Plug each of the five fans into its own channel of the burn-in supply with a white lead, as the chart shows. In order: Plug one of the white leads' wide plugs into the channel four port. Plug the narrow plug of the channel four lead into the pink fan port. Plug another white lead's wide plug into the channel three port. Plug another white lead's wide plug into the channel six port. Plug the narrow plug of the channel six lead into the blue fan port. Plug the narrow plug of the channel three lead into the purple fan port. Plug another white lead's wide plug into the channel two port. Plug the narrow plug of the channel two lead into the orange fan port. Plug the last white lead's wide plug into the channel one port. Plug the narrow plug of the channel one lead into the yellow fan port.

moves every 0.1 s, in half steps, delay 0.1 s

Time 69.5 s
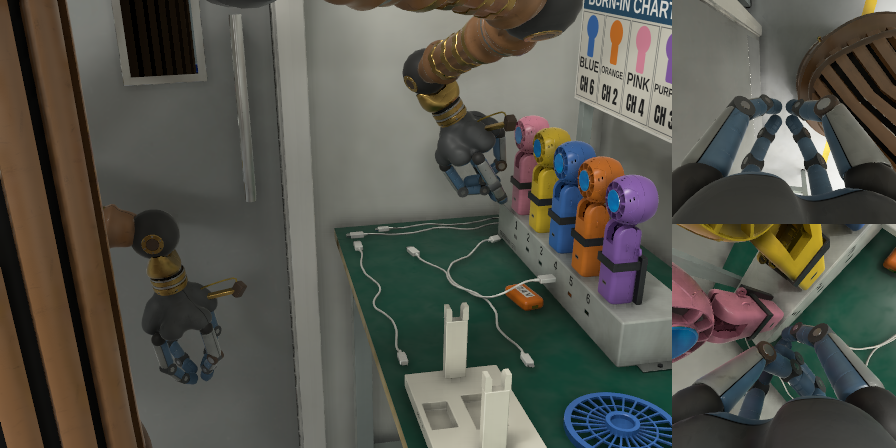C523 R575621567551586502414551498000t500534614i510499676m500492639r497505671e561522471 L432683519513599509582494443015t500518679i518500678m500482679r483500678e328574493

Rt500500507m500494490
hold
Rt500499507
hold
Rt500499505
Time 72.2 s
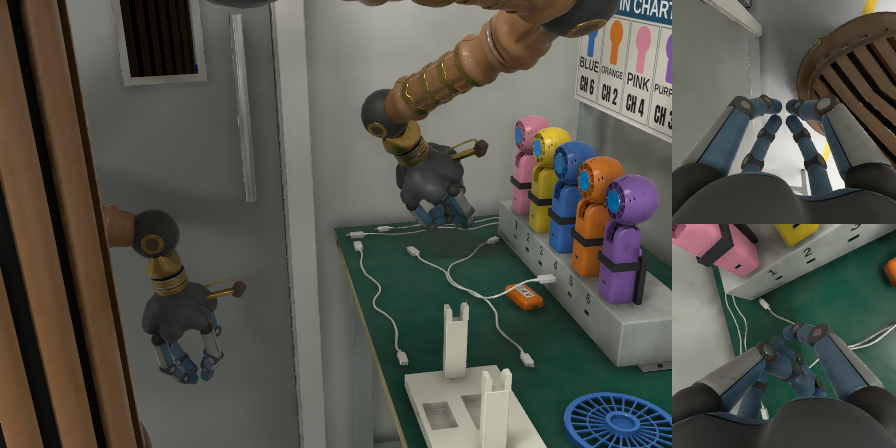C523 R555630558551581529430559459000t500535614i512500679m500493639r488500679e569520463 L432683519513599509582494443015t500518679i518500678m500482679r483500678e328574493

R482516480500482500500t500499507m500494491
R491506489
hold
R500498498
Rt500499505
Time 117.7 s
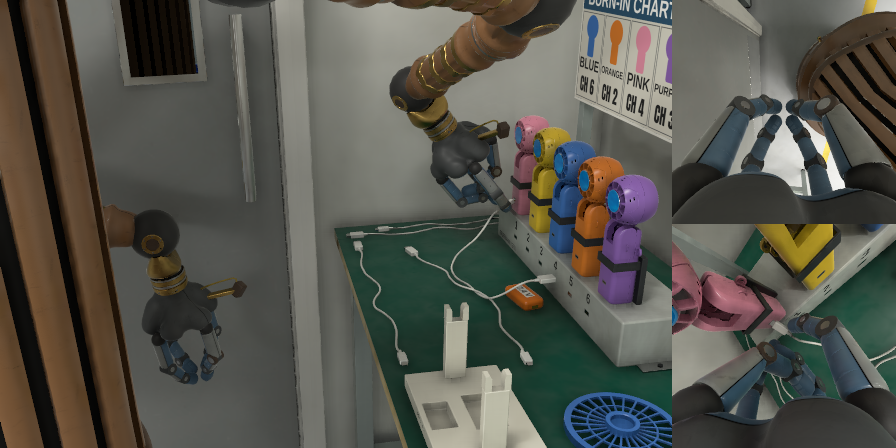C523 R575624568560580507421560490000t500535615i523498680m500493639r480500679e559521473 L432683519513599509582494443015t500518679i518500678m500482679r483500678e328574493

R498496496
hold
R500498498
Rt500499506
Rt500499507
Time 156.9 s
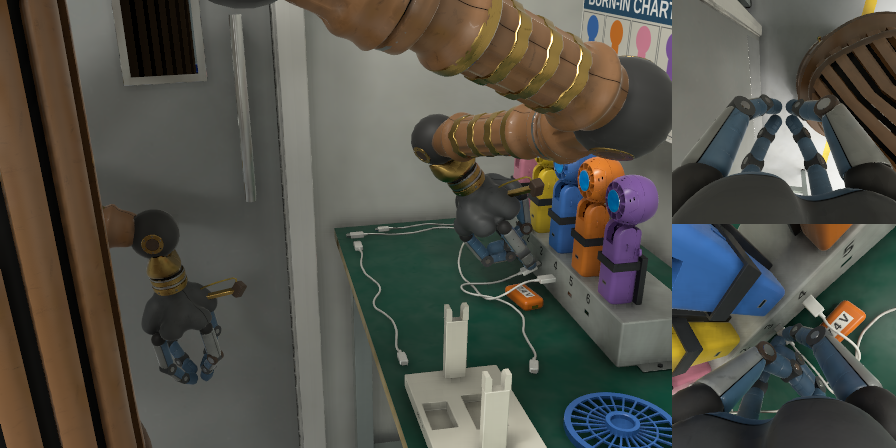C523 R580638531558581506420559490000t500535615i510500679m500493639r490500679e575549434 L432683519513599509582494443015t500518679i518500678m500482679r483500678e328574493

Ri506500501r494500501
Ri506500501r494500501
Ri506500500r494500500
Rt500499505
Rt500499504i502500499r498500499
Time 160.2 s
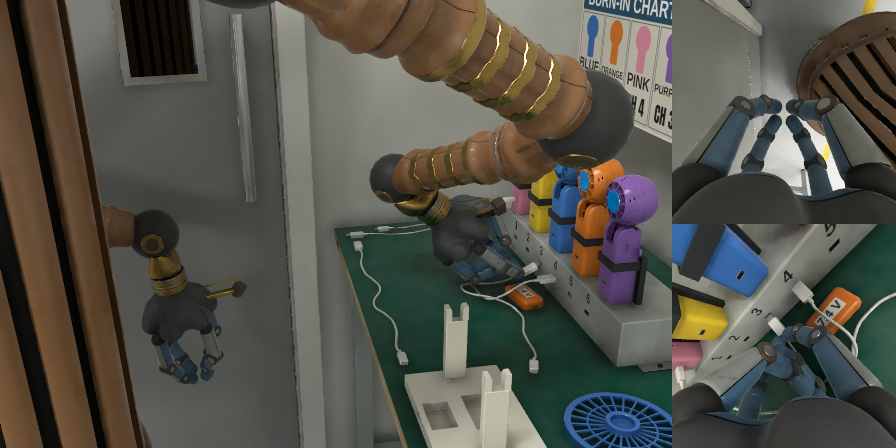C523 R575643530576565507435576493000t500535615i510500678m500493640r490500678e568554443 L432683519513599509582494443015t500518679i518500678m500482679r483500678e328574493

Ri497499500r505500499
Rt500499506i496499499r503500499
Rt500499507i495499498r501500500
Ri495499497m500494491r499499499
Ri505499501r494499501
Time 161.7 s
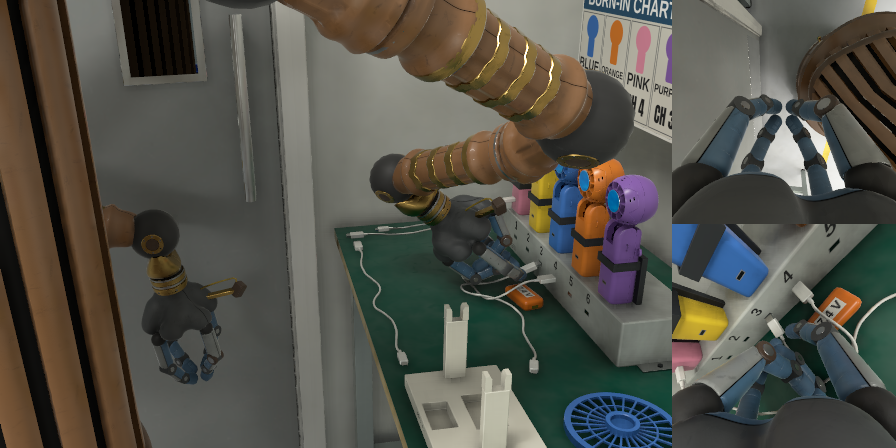C523 R575643530576565507435576494000t500535615i516500679m500493639r483500679e568554443 L432683519513599509582494443015t500518679i518500678m500482679r483500678e328574493

Rt500499505
Rt500499504
R500498498500502498500
R498502500501504494500t500499505
R498504502501508490500t500499506
R498506504501510488500t500500507m500494490
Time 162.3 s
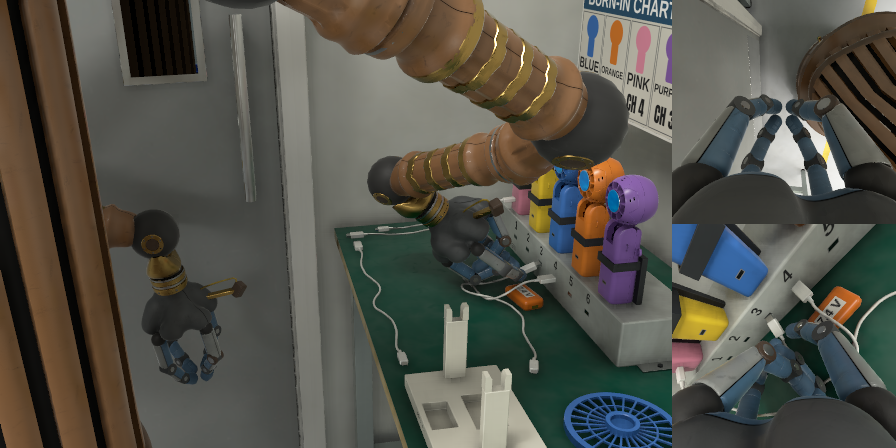C523 R575643531578563505438578495000t500535614i517500679m500493639r483500679e567554444 L432683519513599509582494443015t500518679i518500678m500482679r483500678e328574493

R499508506501510486500m500494490
R498510504501508486500m500494490
R498512504502508486500
R500514504t500499505
Rt500499504m497493490
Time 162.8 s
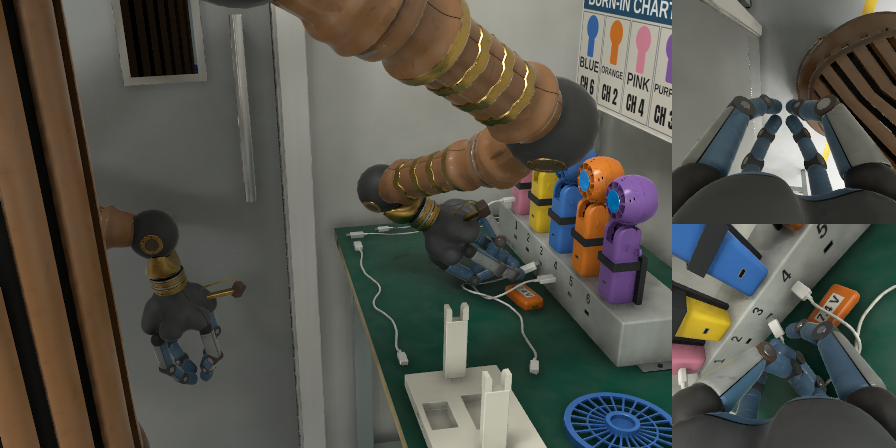C523 R575643531583556500444583499000t500535615i517500679m502492640r483500679e562557450 L432683519513599509582494443015t500518679i518500678m500482679r483500678e329574494

hold
Rt500500505
hold
Rt500501506m498494490
R502512504502508496500t500501507
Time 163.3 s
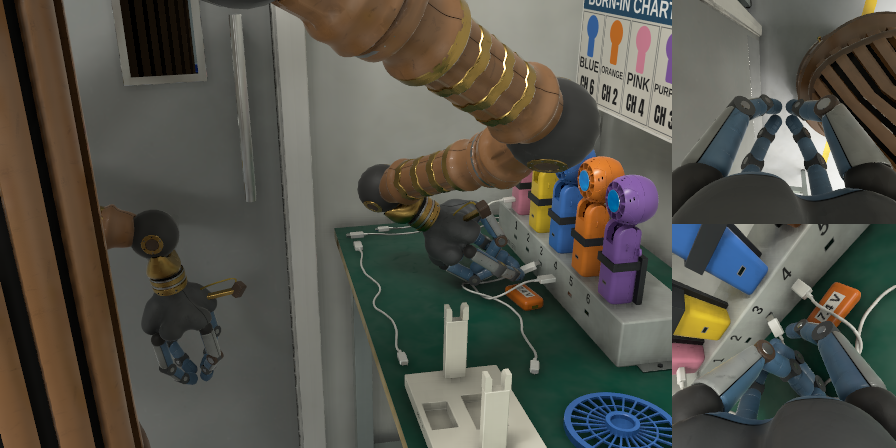C523 R575643532582557500443582498000t500533614i517500679m501490639r483500679e562557450 L432683519513599509582494443015t500518679i518500678m500482679r483500678e329575494

R503510506502510502500m498494490
R503510506505512506500
R502508504503510506500t500500504
R502504502503510506500
R502504502503510508500
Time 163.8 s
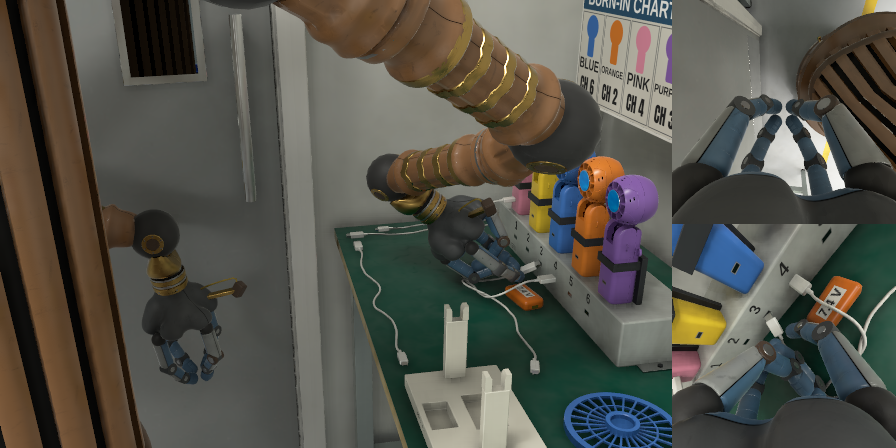C523 R576644533577564496436577502000t500534615i517500679m501491639r483500679e562557449 L432683519513599509582494443015t500518679i518500678m500482679r483500678e328575494

R502502502503508510500t500500505
R502500502503508512500
R502500500501508512500t500500506
R504500500501506510500t500501507
R502498500
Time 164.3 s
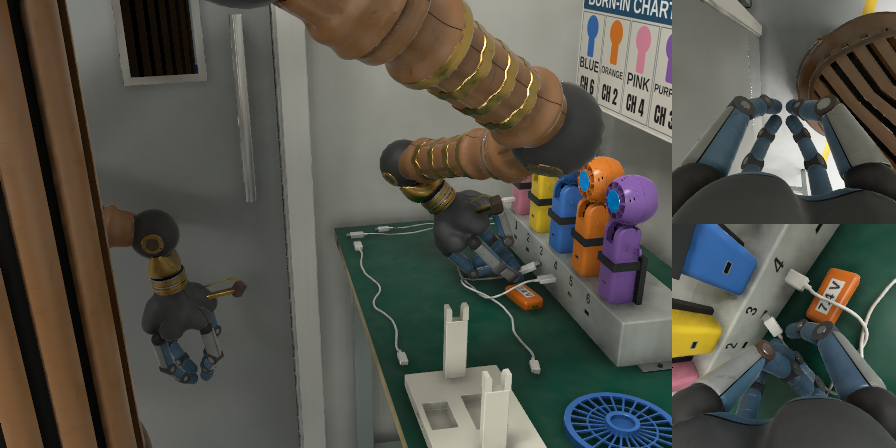C523 R576645533569572492428569508000t500534614i517500679m500491639r483500679e562558448 L432683519513599509582494443015t500518679i518500678m500482679r483500678e328574493

R500498498500500502500
Rt500499505
R500498498t500499504
Ri494500499r506500499
Rt500500505
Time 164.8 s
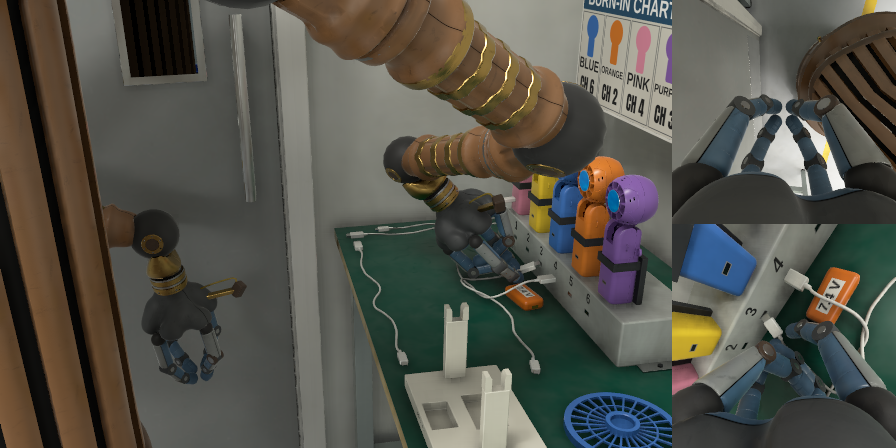C523 R576645534567573491427568508000t500534614i517500679m500491639r483500679e563558448 L432683519513599509582494443015t500518679i518500678m500482679r483500678e328574493

Rt500500506i494500499r506500499
Ri496500500r505500500
Rt500500507i496499500r503500500
Ri494499499
hold
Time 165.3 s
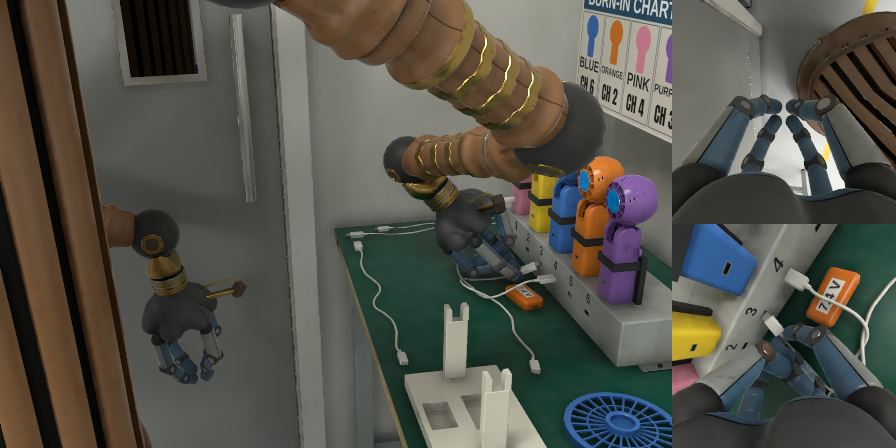C523 R576645534567573491427568508000t500534615i511500680m500491639r488500680e563557448 L432683519513599509582494443015t500518679i518500678m500482679r483500678e328574493

Rt500500505i493498498
Rt500499504i493498497
Ri493498496
Rt500500505i499497498
Rt500500506i503497500
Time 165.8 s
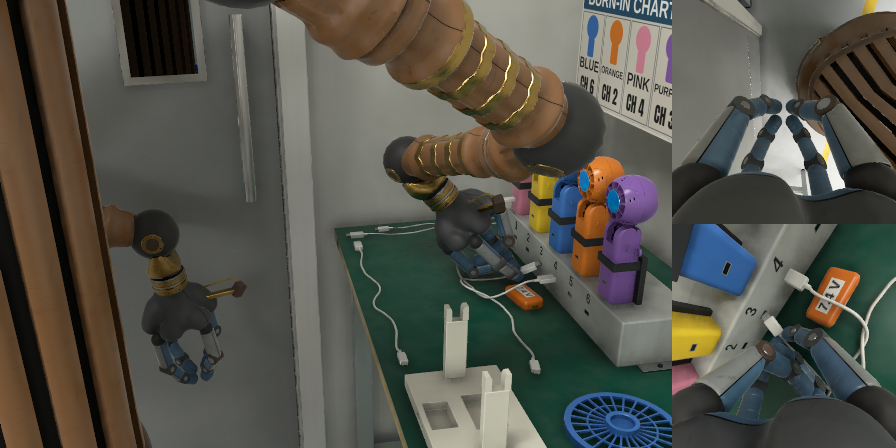C523 R576645534567573491427568508000t500534614i509500680m500491639r487500680e563558448 L432683519513599509582494443015t500518679i518500678m500482679r483500678e328574493

Ri505497501r505500498
Rt500500507i504498500r503500499
Ri501498499
R502498498i497499497
R502500498t500500505i493500497
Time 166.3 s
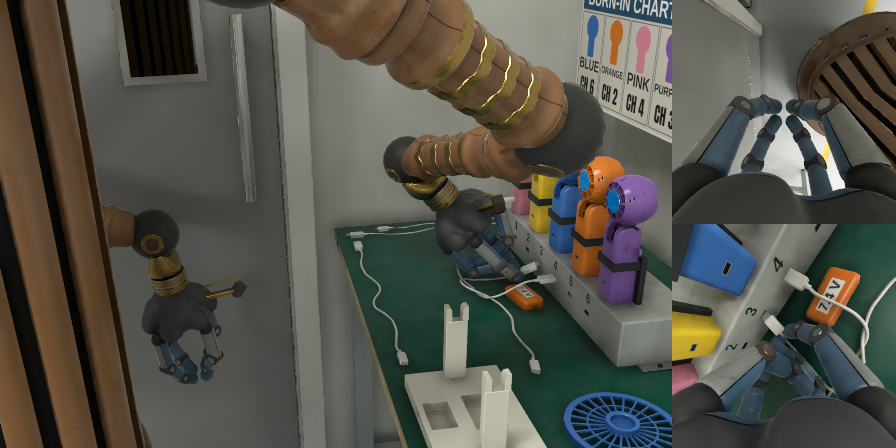C523 R576645534567573491427568508000t500534615i514499680m500492640r490500679e563558448 L432683519513599509582494443015t500518679i518500678m500482679r483500678e328574493

Rt500499504i493501498
Ri494501499
Rt500500505i494501499
Rt500500506i494501499
Ri493500498r502500499
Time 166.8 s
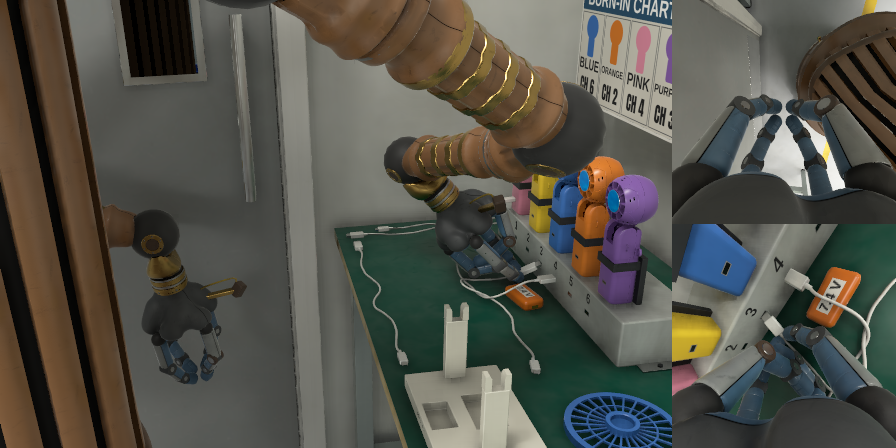C523 R576645534567573491427568508000t500534614i510501680m500491639r488500680e563558448 L432683519513599509582494443015t500518679i518500678m500482679r483500678e328574493

Rt500500507i493500496
Ri498499498
Ri503498500r505499497
R500498496t500500505i506498501r506499496
R499496494500498502500t500499504i506497501r504500498
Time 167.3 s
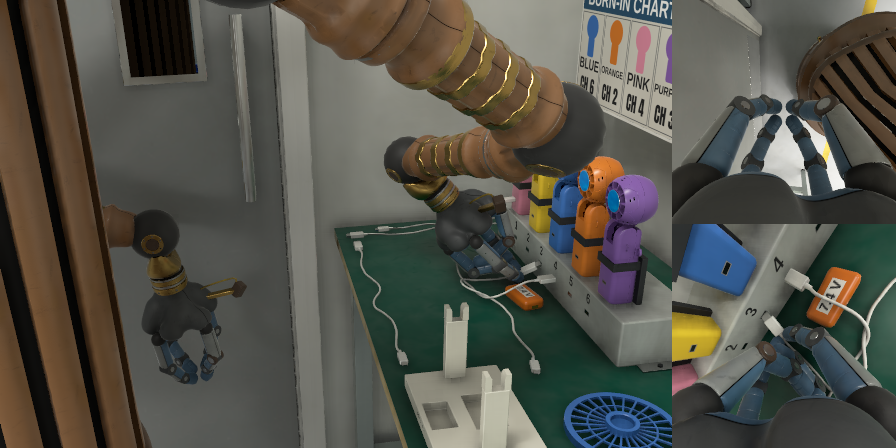C523 R576645534567573491427568508000t500534615i511500680m500492640r488500680e563558448 L432683519513599509582494443015t500518679i518500678m500482679r483500678e328574493

R497494494500494502500i504497500r502500499
R497490492500490504500t500500505i498498498r500500501
R497488490500490504500t500500506i492499497
R497488490500488504500i492501497
R497488490501488506500t500500507i494501499
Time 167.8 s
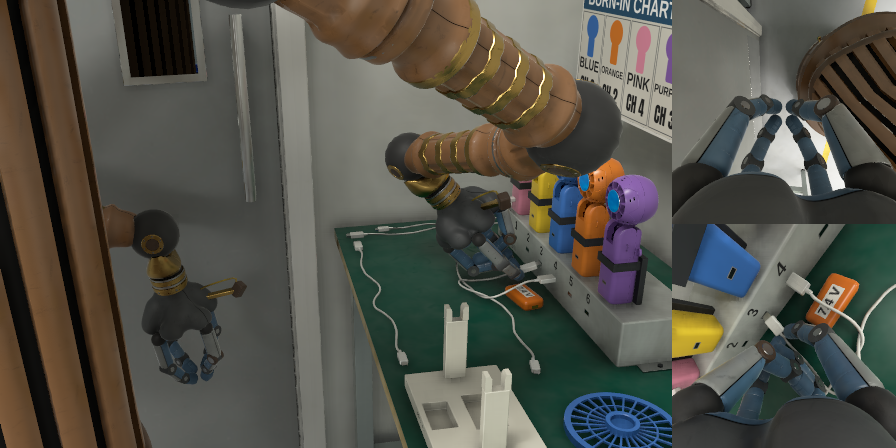C523 R575643532566575497425566503000t500534614i513499679m500491639r490500680e566556444 L432683519513599509582494443015t500518679i518500678m500482679r483500678e328574493

R497488490501486506500i494502499r501500499
R499488488501486506500i494502499r502501498e522484478
R499486490499488506500t500500505i493502498
R499488490499490506500t500499504i493500496r504500497
R501492492500490504500i498499498r507499495
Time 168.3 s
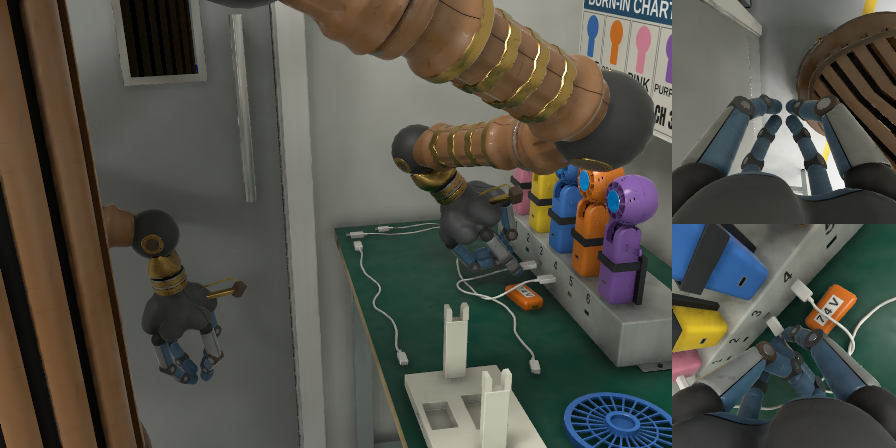C523 R575640530561579504421562493000t500534615i509501680m500492640r487501680e572553438 L432683519513599509582494443015t500518679i518500678m500482679r483500678e328574493

R501492494500492504500t500500505i505497500r510498494
Rt500500506i506496501r511498494
R500496496i506496501r509498497
Rt500500507i500497499
Ri494499497r504501500
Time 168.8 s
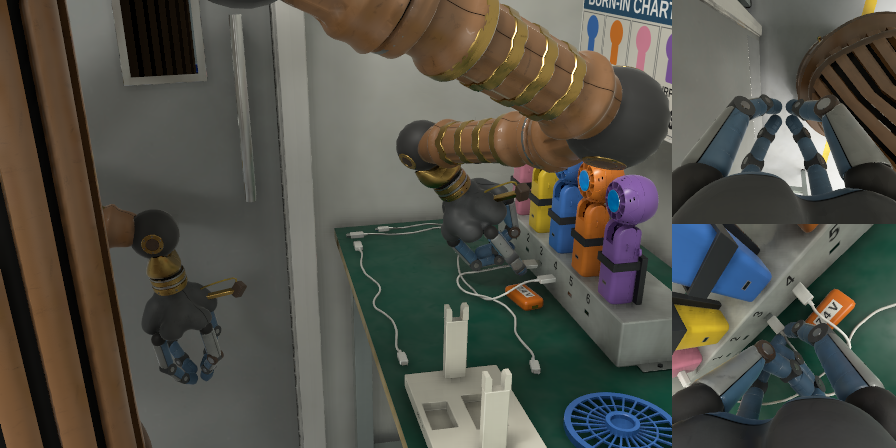C523 R575639530559580507421560489000t500534614i516498681m500491639r494498677e574551434 L432683519513599509582494443015t500518679i518500678m500482679r483500678e328574493

Ri489501495r499503501
hold
R500500500498500498500
R500498502494500499500t500499504i495501499r498500500
R500498502492500499500t500499505i494501498r497498500
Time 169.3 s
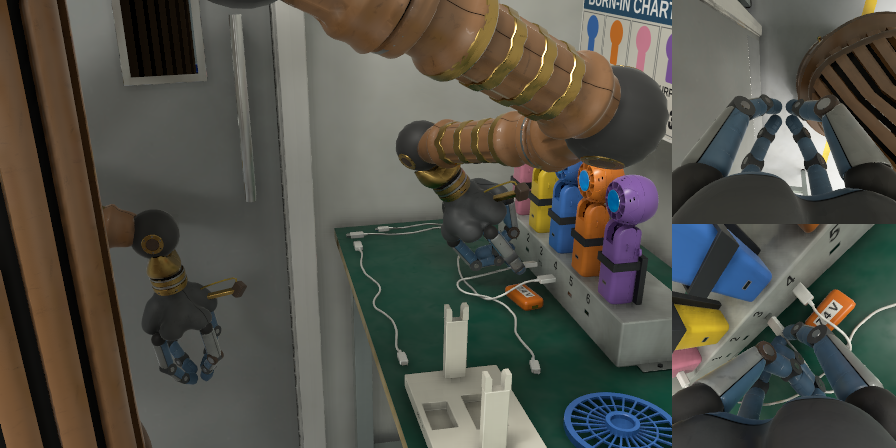C523 R575640530560580506421560489000t500534615i512500679m500492640r490501680e574551435 L432683519513599509582494443015t500518679i518500678m500482679r483500678e328574493

R500498502494500499500i493501498r496497500
R500498502494500499500t500500506i492500496r499496499
R500498500494500499500t500500507r502498499
R500498500496500500500i495498497r506499498
Ri498497498r506501499
